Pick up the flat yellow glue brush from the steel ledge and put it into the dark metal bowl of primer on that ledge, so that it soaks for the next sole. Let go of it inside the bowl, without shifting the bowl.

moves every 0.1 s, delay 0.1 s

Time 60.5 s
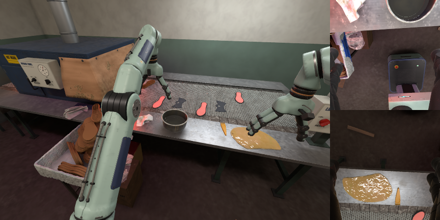C534 R614598349500600500403500525152t500408677i515590678m485590678e598534262 L484589416500600500597500476152t500592677i515409678m485409678e467559338

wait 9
R500501501
R499505508501500500500t500504500i500497500m500497500 L498500500
R499510518502501500500t500507500i500493500m500493500 L494500499
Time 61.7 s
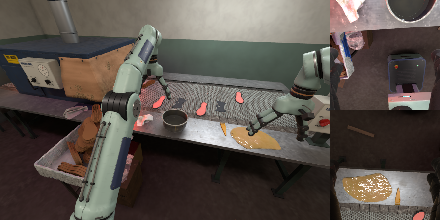C534 R614599349500600500403500525152t500408677i515590678m485590678e598534262 L484589416500600500597500476152t500592677i515409678m485409678e467559338

R499517528503502500500t500510500i500490500m500490500 L490500499
R499521535504502500500t500510500i500490500m500490500 L487499499
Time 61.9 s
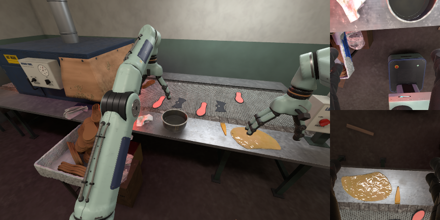C534 R614601354500600502403500526148t500414677i515584679m485584679e598536267 L482589416500600500597500476152t500592677i515409678m485409678e465557337

R499524540505502500500t500509500i500490500m500490500 L482499499
R498525542506502500500t500507499i500490499m500490499 L479500498
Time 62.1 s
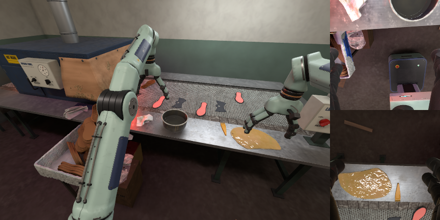C534 R613606362500600504404499527134t500421677i515578679m485578679e599539273 L480589416500600500597500476152t500592677i515409678m485409678e463555336

R497525542506502500500t500506499i500490499m500490499 L476500498
R497524542506502500500t500506500i500490500m500490500 L476499497
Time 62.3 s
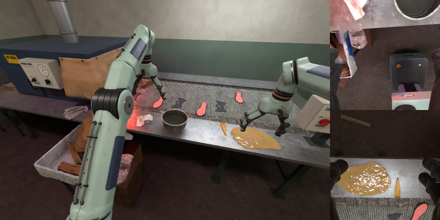C534 R613611371500600508404498529123t500425677i515571678m485571678e599542279 L475589415500600500597500476152t500592677i515409678m485409678e460553334

R498524543507502500500t500507500i500490500m500490500 L476499497
R499524543507502500500t500508500i500489500m500489500 L477500498
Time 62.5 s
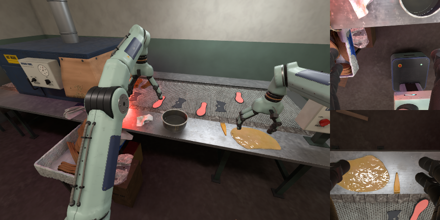C534 R612617380500599511405497530113t500429677i515565678m485565678e599546286 L470589415500600500597500476152t500592677i515409678m485409678e457551332

R499525543506502500500t500508500i500489500m500489500 L480501499
R499525544506502500500t500508500i500489500m500489500 L484500499
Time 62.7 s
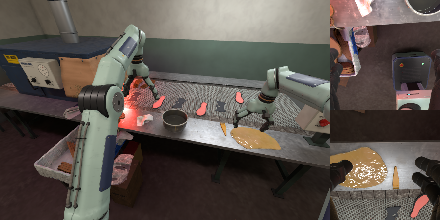C534 R612622389500599515405495531101t500434677i515558678m485558678e599550293 L465589414500600500597500476152t500592677i515409678m485409678e454550331

R498525544506503500500t500508500i500488497m500488497 L489500499
R498525544507503500500t500509500i500488492m500488492 L492500499
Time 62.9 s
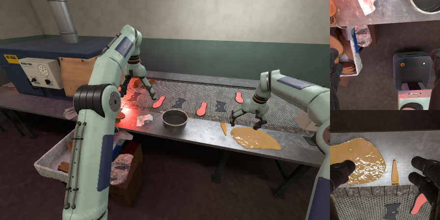C534 R612627398500598518406494533090t500439677i515551678m485551678e598556299 L462589414500600500597500476152t500592677i515409678m485409678e453549331

R498526544507502500500t500509500i500489488m500489488
R499527543506502500500t500509500i500490486m500490486
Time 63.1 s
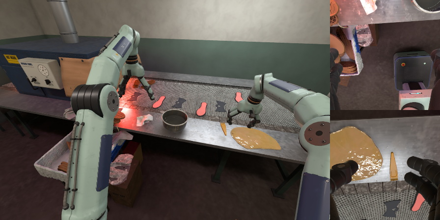C534 R611633408500598522406493534075t500444677i515542672m485542672e597562306 L460589414500600500597500476152t500592677i515409678m485409678e453549330

R499528542506502500500t500509495i500496492m500496492
R499529540506502500500t500510490i500497495m500497495
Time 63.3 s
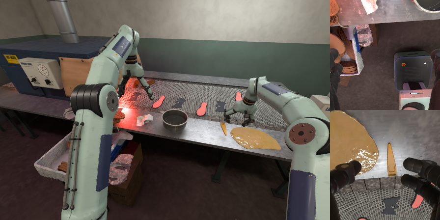C534 R611638417501597525407491536063t500450676i515536663m485536663e596570313 L460589414500600500597500476152t500592677i515409678m485409678e453549330

R499527537506502500500t500510486 L500500500
R499523533505502499500t500508488
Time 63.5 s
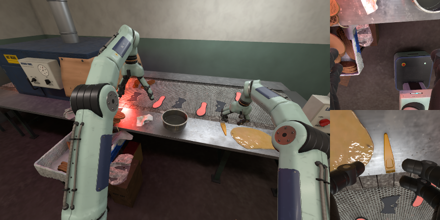C534 R611645425501596529407490536055t500457669i515535661m485535661e594579318 L460589414500600500597500476152t500592677i515409678m485409678e453549330

R499518526504501499500t500503494i500499499m500499499
R499514519504501500500t500502496
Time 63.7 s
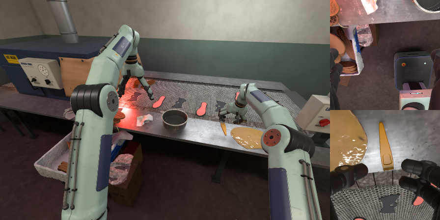C534 R610649431501595531408489537048t500463661i515534661m485534661e592586323 L460589414500600500597500476152t500592677i515409678m485409678e453549330

R501507511t500501500
R501502504t500502501i500497499m500497499
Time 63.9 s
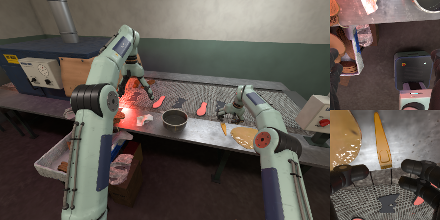C534 R610652435501594533408488538048t500463659i515533660m485533660e592589324 L460589414500600500597500476152t500592677i515409678m485409678e453549331

Rt500500501i500501500m500501500
Rt500501498i500501500m500501500
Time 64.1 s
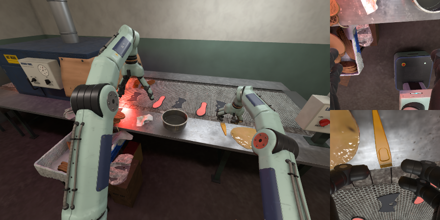C534 R610652435501594534408488538046t500464660i515532660m485532660e592589324 L460589414500600500597500476152t500592677i515409678m485409678e453549331

R500501500
R500510503499500500500
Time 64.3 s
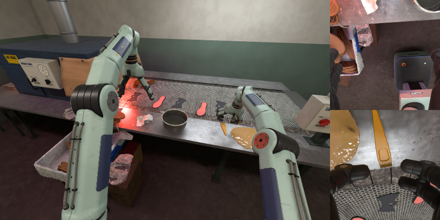C534 R610652435502594534408488538046t500465659i515533660m485533660e592589324 L460589414500600500597500476152t500592677i515409678m485409678e453549331

R499520505
R499528507499499500500
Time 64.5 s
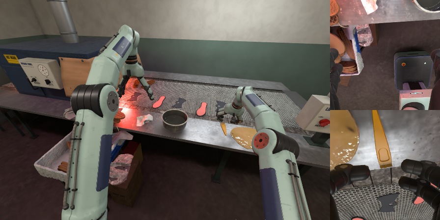C534 R610655436501594533408488538046t500465658i515534660m485534660e591593326 L460589414500600500597500476152t500592677i515409678m485409678e453549331

R500527506499499500500
R501523505
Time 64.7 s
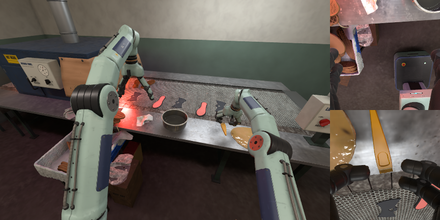C534 R610661437501595532408488537046t500465658i515534660m485534660e590599328 L460589414500600500597500476152t500592677i515409678m485409678e453549331

R501517503
R500511501
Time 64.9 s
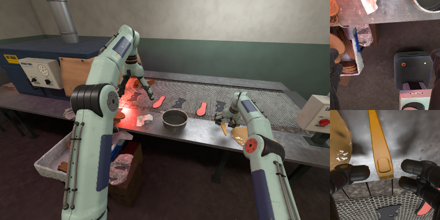C534 R610666438501595532408489537046t500465658i515534660m485534660e590603329 L460589414500600500597500476152t500592677i515409678m485409678e453549330

R500506501
R500503501
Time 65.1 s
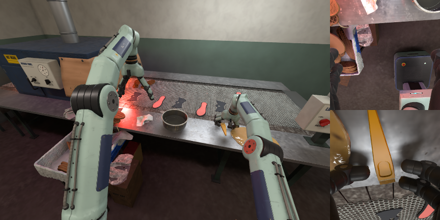C534 R610667438501595532408489537046t500465658i515534660m485534660e590603329 L460589414500600500597500476152t500592677i515409678m485409678e453549331

hold
hold
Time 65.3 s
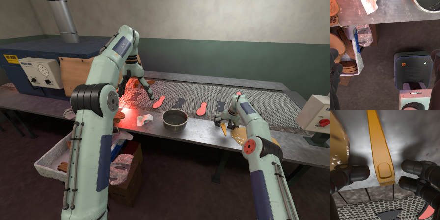C534 R610668438501595532408489537046t500465658i515534660m485534660e590604329 L460589414500600500597500476152t500592677i515409678m485409678e453549331

Ri500499500m500499500
Rt500503500i500495500m500495500
hold
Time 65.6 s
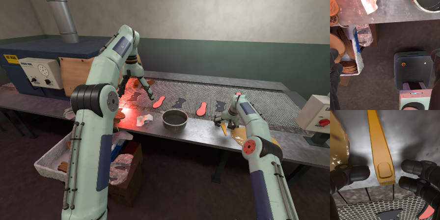C534 R610668438501595532408489537046t500465658i515533660m485533660e590604329 L460589414500600500597500476152t500592677i515409678m485409678e453549331

Rt500504500i500495500m500495500
Rt500505500i500495500m500495500
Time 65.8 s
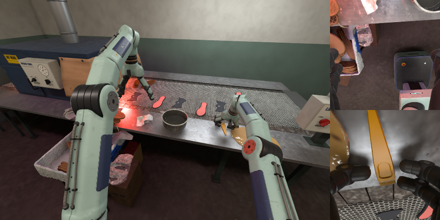C534 R610668438501595532408489537039t500468658i515529660m485529660e590604329 L460589414500600500597500476152t500592677i515409678m485409678e453549331

Ri500495500m500495500
Rt500504500i500495500m500495500
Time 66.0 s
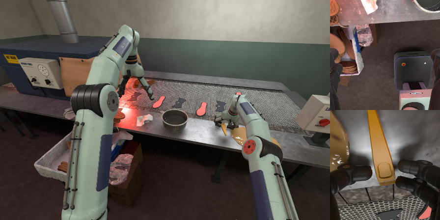C534 R610668438501595532408489537034t500470658i515527660m485527660e590604329 L460589414500600500597500476152t500592677i515409678m485409678e453549331

Rt500503500i500495500m500495500
Rt500503500i500495500m500495500
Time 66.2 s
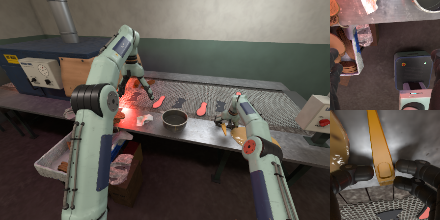C534 R610668438501595532408489537029t500473658i515524660m485524660e590604329 L460589414500600500597500476152t500592677i515409678m485409678e453549331

Rt500503500i500495500m500495500
Rt500504500i500496500m500496500
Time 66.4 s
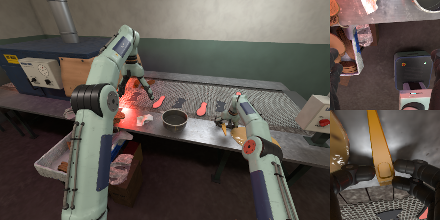C534 R610668438501595532408489537024t500474658i515521660m485521660e590604329 L460589414500600500597500476152t500592677i515409678m485409678e453549331

Rt500499500i500501500m500496500
Rm500496501
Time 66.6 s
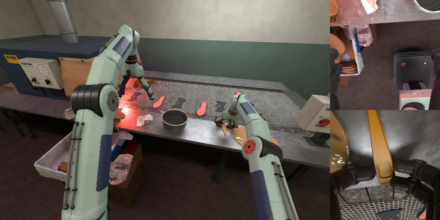C534 R610668438501595532408489537022t500475659i515521661m485518660e590603329 L460589414500600500597500476152t500592677i515409678m485409678e453549331

Rm500496500
Rm500495500
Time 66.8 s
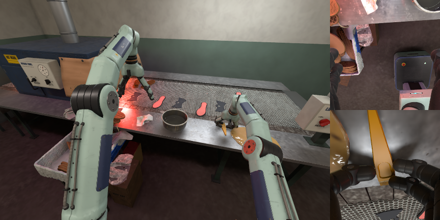C534 R610668438501595532408489537023t500474659i515521660m485516660e590604329 L460589414500600500597500476152t500592677i515409678m485409678e453549331

Rm500495500
Rm500495500
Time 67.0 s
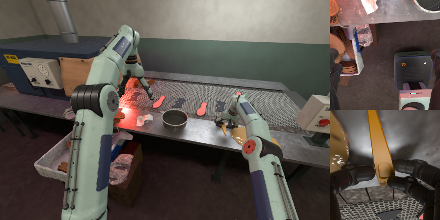C534 R610668438501595532408489537022t500473659i515522660m485513660e590604329 L460589414500600500597500476152t500592677i515409678m485409678e453549331

Rm500495500
Rt500504499i500498499m500499499
